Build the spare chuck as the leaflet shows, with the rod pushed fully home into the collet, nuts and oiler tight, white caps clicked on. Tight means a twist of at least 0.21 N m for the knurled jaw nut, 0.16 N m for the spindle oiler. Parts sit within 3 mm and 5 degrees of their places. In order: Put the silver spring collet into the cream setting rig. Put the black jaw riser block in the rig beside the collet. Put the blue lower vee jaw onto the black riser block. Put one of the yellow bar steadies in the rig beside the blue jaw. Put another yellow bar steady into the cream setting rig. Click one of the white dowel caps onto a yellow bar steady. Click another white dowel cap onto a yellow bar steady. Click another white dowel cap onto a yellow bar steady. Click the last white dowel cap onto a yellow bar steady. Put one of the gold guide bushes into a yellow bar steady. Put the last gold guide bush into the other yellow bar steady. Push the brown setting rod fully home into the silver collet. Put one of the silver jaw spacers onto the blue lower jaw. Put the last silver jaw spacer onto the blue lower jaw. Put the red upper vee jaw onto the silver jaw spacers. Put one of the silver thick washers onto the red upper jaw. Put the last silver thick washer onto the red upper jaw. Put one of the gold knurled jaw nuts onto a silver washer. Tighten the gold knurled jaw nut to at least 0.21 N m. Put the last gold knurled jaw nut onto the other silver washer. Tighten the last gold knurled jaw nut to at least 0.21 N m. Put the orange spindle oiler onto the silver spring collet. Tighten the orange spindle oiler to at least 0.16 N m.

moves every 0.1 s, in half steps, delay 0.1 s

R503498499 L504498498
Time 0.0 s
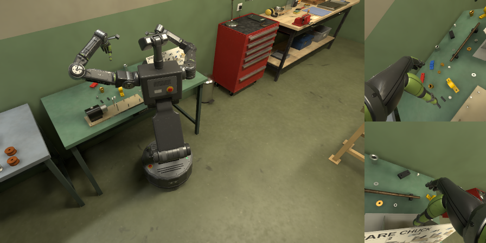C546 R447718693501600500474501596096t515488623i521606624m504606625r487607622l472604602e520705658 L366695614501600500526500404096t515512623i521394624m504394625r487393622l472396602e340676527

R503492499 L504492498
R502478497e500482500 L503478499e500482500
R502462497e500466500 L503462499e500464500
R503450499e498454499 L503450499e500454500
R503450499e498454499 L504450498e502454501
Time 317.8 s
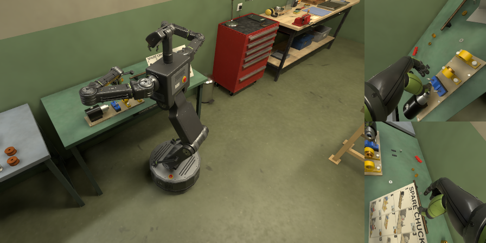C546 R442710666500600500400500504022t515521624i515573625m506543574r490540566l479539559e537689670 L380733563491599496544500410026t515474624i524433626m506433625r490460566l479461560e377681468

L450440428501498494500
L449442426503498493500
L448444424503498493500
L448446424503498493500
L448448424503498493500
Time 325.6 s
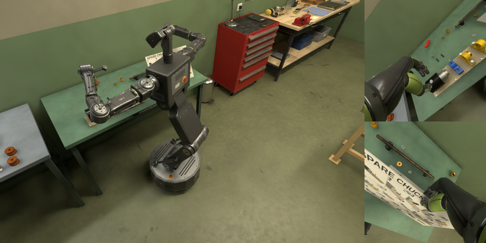C546 R469726685528588462447547570000t515541624i519554625m504553624r487552622l472552609e540690669 L357710532500600500547500412026t515474624i524433626m506433625r490460566l479461560e396686444

R544498532500498500500
R555498539
R556498540502498499500
R556498540502498499500i500482492
R553498540
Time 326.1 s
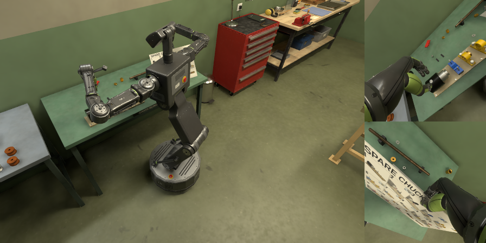C546 R480726694529588463446547569000t516542624i520554625m504553624r487552621l472550609e548688664 L357710532500600500547500412026t515474624i524433626m506433625r490460566l479461560e396686444

R552500538502498499500
R552498538t499529485i494484492m501495498e520502490
R553498540500496500500e515504490
R554498541e512502490
R553500540
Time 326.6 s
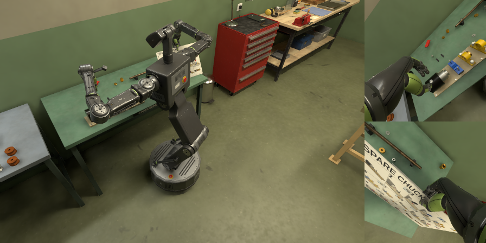C546 R495726705530588464444547568000t517542624i521555625m504553625r487551621l473550609e553688661 L357710532500600500547500412026t515474624i524433626m506433625r490460566l479461560e396686444

R554500537502498499500t500527486i499481491m500494497
R551500536
R544500532500498500500
R526500519
hold
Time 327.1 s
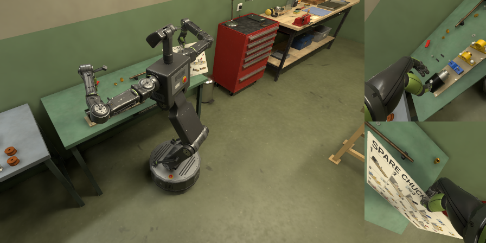C546 R508726715530588464443547567000t516542624i517555625m504553625r487550621l473550609e554688660 L357710532500600500547500412026t515474624i524433626m506433625r490460566l479461560e396686444

hold
hold
R499500498502500499500t500514494i502489496m500497498r500499500
Rt501500500i500499500m500499500r500499500
Rt500498500i499502500m500502500r500502500l500502500
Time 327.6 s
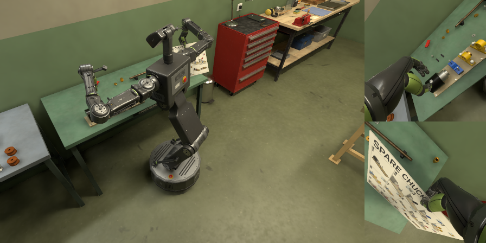C546 R508726716530588465443547568000t515541624i517555625m504553624r487550621l473550609e554688660 L357710532500600500547500412026t515474624i524433626m506433625r490460566l479461560e396686444

R497496499t500497500i499504500m500505500r500504500l500505500
R490474506t500490500i500509500m500507499r500511500l499514501
R480448513500498500500t499483500i502511501m500511501r500515501l499517501
R461442498502492503500t499487500i502510500m500508500r500511501l500511500
R446450478507484507500i503506500m500508501r500509501l501508500
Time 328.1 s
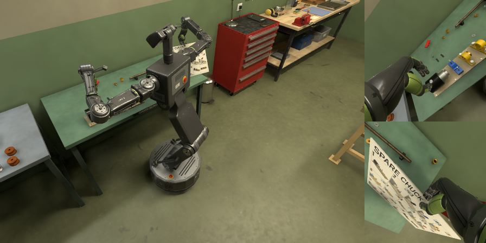C546 R503718717530589466441546567025t515525624i518567626m504564625r487565621l472567610e548688664 L357710532500600500547500412026t515474624i524433626m506433625r490460566l479461560e396686444

R434460452509476511500t500499500i503502499r500505500l500505500 L501500497
R428470434510472512500i502501500
R426476428511472514500
R426480428510470515500
R425484429510470515500
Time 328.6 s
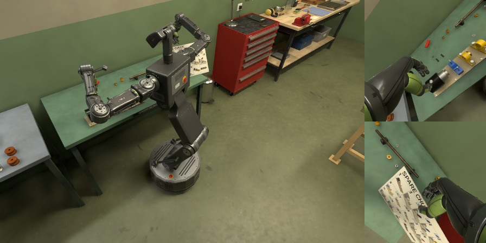C546 R485711704527594481423533555030t515524624i520570625m504569625r487570621l472572610e549688664 L357710532500600500547500412026t515474624i524433626m506433625r490460566l479461560e396686444

R425486429508470516500
R425490429506470517500
R425492429506470517500
R425496429505472516500
R426500431503472517500
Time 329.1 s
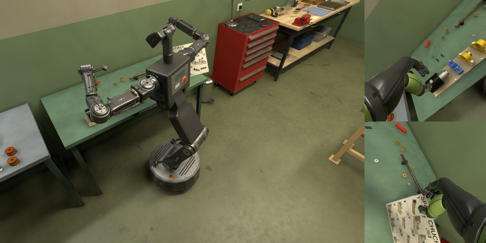C546 R462709683515599496406516529030t515524624i520570625m504569625r487570621l472572610e545688666 L357710532500600500547500412026t515474624i524433626m506433625r490460566l479461560e396686444

R427502433505470518500
R430504433505470518500
R440502443502476515500
R456500457500482512500e476500508
R476500477500490507500e488498503
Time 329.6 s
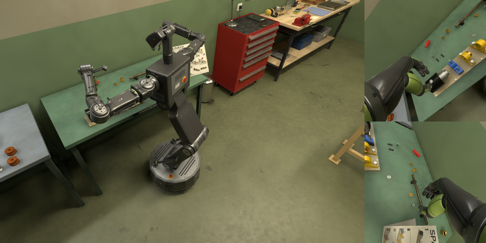C546 R445710669502600501400502507030t515524624i520570625m504569625r487570621l472572610e537689670 L357710532500600500547500412026t515474624i524433626m506433625r490460566l479461560e396686444

R495500492e497498499
Re502500499
hold
hold
B500499496
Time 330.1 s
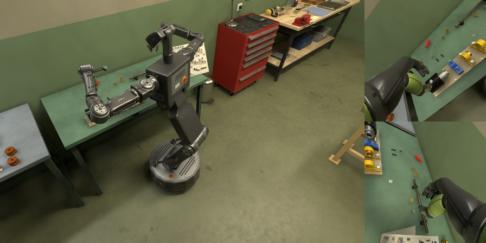C546 R443710667500600500400500504030t515524624i520570625m504569625r487570621l472572610e537689670 L357710532500600500547500412026t515474624i524433626m506433625r490460566l479461560e396686444

B501497489
B502495482
B502493475
B503492467
B504490460
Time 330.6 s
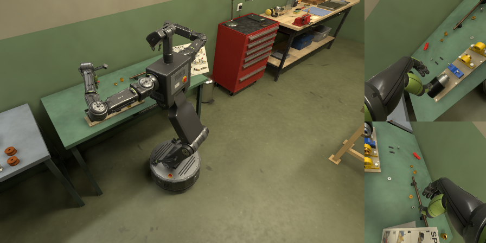C546 R451710671500600500401500511030t515524624i520570625m504569625r487570621l472572610e547689669 L357710542500600500541500409026t515474624i524433626m506433625r490460566l479461560e389686454

B504488454
B504486448
B505485442
B505483437
R503498500 B505482432
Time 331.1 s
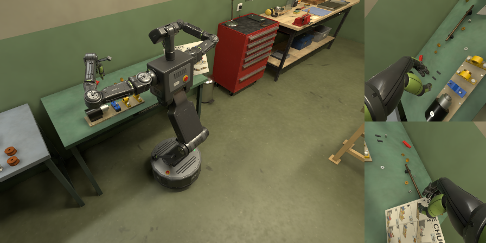C546 R478710683500600500405500530030t515524624i520570625m504569625r487570621l472572610e574689661 L361710575500600500522500403026t515474624i524433626m506433625r490460566l479461560e374686484

B505481428
B506480425
B506479422
B506479419
B506478418
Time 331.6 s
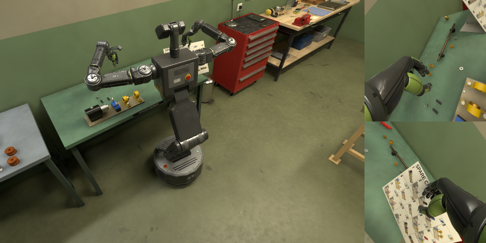C546 R521710690501600500417500556030t515524624i520570625m504569625r487570621l472572610e607689641 L378710619500600500494500400026t515474624i524433626m506433625r490460566l479461560e365686529

B507478418
B506478418
B506478418
B506479419
B506479421
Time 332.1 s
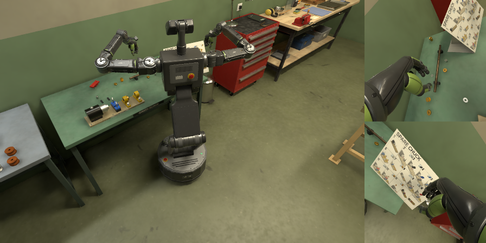C546 R569710683500600500438500579030t515524624i520570625m504569625r487570621l472572610e635689610 L411710660500600500463500407026t515474624i524433626m506433625r490460566l479461560e371686578

B506480424
B506481427
B505482431
B505483436
B505484441
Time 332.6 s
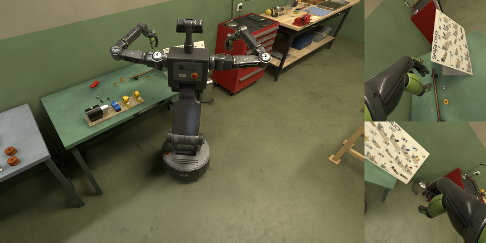C546 R611710662500600500465500594030t515524624i520570625m504569625r487570621l472572610e651689577 L453710688500600500437500422026t515474624i524433626m506433625r490460566l479461560e387686618

B504486446
B504487452
B504489459
B503491466
B502493472
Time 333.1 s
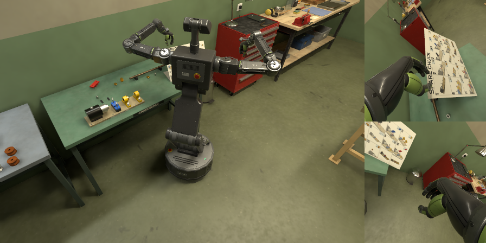C546 R630710646500600500481500598030t515524624i520570625m504569625r487570621l472572610e656689554 L479710698500600500425500434026t515474624i524433626m506433625r490460566l479461560e404686641

B502495479
B501497487
hold
hold
hold
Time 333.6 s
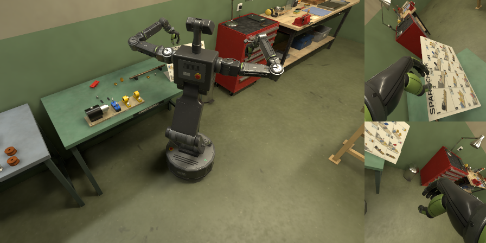C546 R636710640500600500486500599030t515524624i520570625m504569625r487570621l472572610e656689548 L488710700500600500422500438026t515474624i524433626m506433625r490460566l479461560e408686646

hold
hold
hold
L491486514498490494500t500511500i500489500m500489500
L480474532493480488500t500517500i500483500m500483500
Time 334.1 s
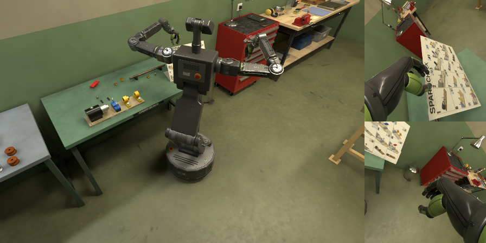C546 R636710640500600500486500599030t515524624i520570625m504569625r487570621l472572610e656689548 L487709701502600499424501436031t515476624i524430626m506430625r490460566l479461560e408686646

L473466541490474485500
L472462548489470483500
L471464550491470482500
L471470550491470482500
L471478552489468483500
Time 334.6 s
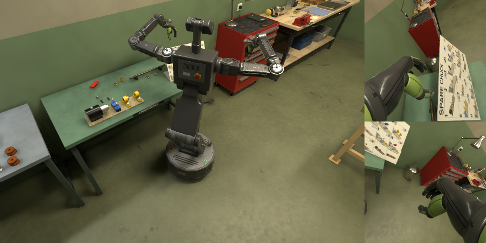C546 R635710640500600500486500599030t515524624i520570625m504569625r487570621l472572610e656689548 L480700715519598491444504417060t515491624i524416626m506416625r490460566l479461560e409685648

L471484552489470483500
L475490545492474486500
L478496537495478487500
L479498539495476487500
L477498544493474483500
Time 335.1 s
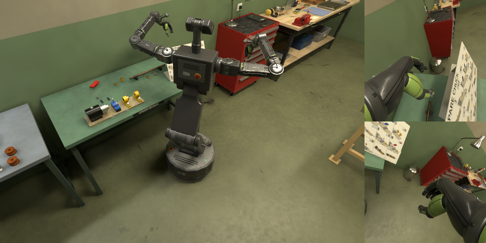C546 R635710640500600500486500599030t515524624i520570625m504569625r487570621l472572610e656689548 L474698728535593490467502406060t515491624i524416626m506416625r490460566l479461560e411684650

L475498545494472481500
L476500542496470480500
L477500539498468479500
L478500537501468480500
L479502534503468480500
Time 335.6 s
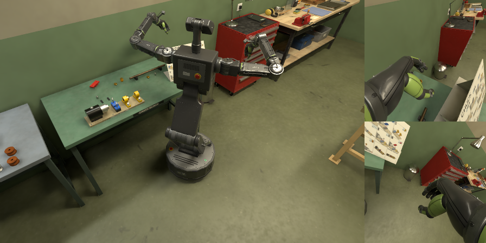C546 R635710640500600500486500599030t515524624i520570625m504569625r487570621l472572610e656689548 L468699740554584500496502400060t515491624i524416626m506416625r490460566l479461560e411685650

L479506534504468479500
L478518537502470478500
L479534539503470480500
L479562539501474482500
L482586535501480487500
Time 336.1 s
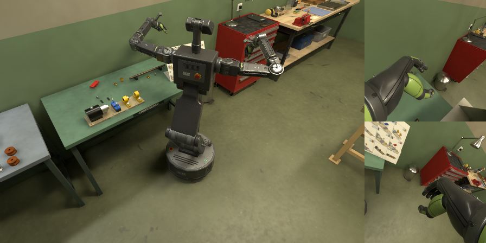C546 R635710640500600500486500599030t515524624i520570625m504569625r487570621l472572610e656689548 L462710753567572519525502403060t515491624i524416626m506416625r490460566l479461560e409688648

L485600532501486491500
L487604527501490493500
L488604524502492495500e509510516
L488604524502492495500e515512526
L489604526500492496500e523518532
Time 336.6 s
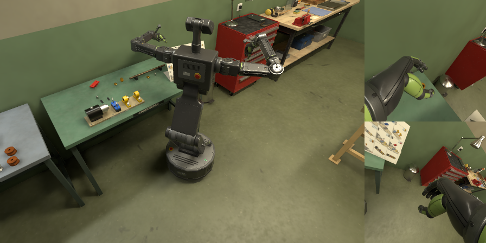C546 R635710640501600500486500599030t515524624i520570625m504569625r487570621l472572610e656689548 L459736760569568525533502406060t515491624i524416626m506416625r490460566l479461560e412691652

L489604526500492496500
L489600526502494495500
L488600524502494495500
L488588520500492496500
L491566514
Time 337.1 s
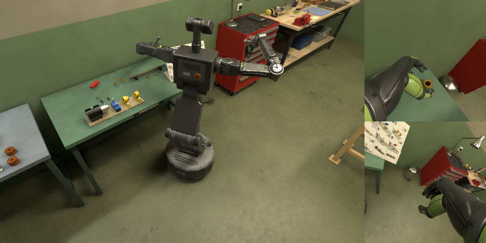C546 R635710640501600500486500599030t515524624i520570625m504569625r487570621l472572610e656689548 L456765767570564530540500408060t515491624i524416626m506416625r490460566l479461560e420706660

L494534507
L498510501500498500500
hold
L503496497
hold
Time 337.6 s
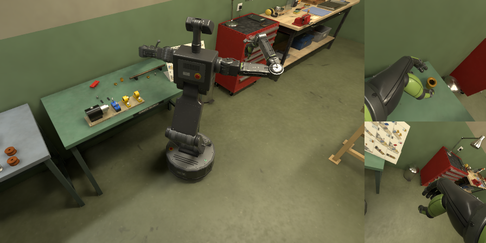C546 R635710640501600500486500599030t515524624i520570625m504569625r487570621l472572610e656689548 L455769768570564531541500409060t515491624i524416626m506416625r490460566l479461560e422710661

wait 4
L501496497
hold
hold
hold
L504514505502500499500
L509534512
L520542513
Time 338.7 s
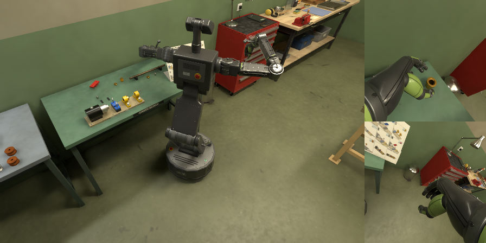C546 R635710640501600500486500599030t515524624i520570625m504569625r487570621l472572610e656689548 L457772769570564531540500408060t515491624i524416626m506416625r490460566l479461560e425714662

L527536515
L529528512
L525520509
L514510503
hold
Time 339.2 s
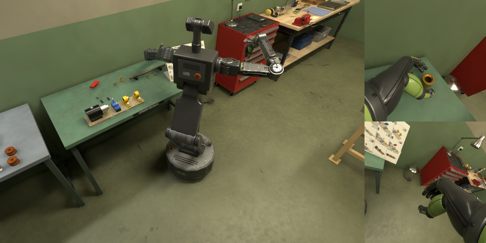C546 R635710640500600500486500599030t515524624i520570625m504569625r487570621l472572610e656689548 L463780773570564531540500408060t515491624i524416626m506416625r490460566l479461560e433721665

hold
Lt500494500i500505500m500505500
hold
Lt500494500i500505500m500505500
Lt500496500i500505500m500505500
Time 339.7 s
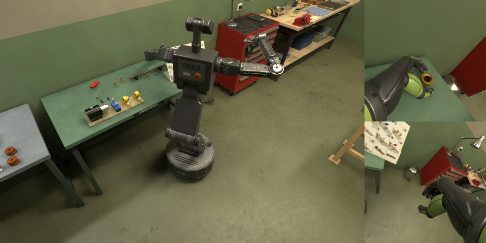C546 R635710640500600500486500599030t515524624i520570625m504569625r487570621l472572610e656689548 L463780773570564531540500409050t515485624i524421626m506420625r490460566l479461560e433721665

Lt500496500i500505500m500505500
Lt500496500i500505500m500505500
Li500506500m500505500
Lt500496500i500506500m500505500
Li500506500m500505500
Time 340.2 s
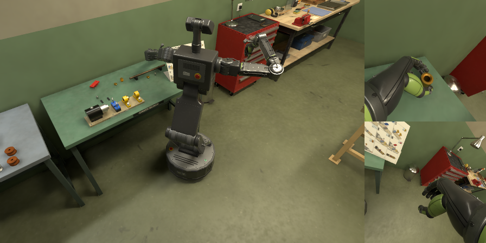C546 R635710640500600500486500599030t515524624i520570625m504569625r487570621l472572610e656689548 L463780773570564531540500409038t515481624i524428626m506427625r490460566l479461560e433721665

Lt500499500i500501500m500501500
Lt501491499i499504499m500504499r500500498l500500499
Lt501482496i499508498m500507497r500500497l501500497
Lt502477494i499512497m500510496r500500497
Lm500510496r500500497l501499497
Lt502477494i498513496m500512496r500500497
